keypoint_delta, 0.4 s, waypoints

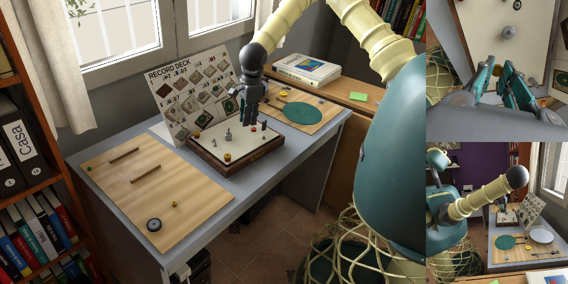R 121 601 918, -1 100 -1, -25 0 97, 20. Base. Camera 734, -1 61 79, 100 1 0

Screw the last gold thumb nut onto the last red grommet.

R529524541497501521505501482 B500500500
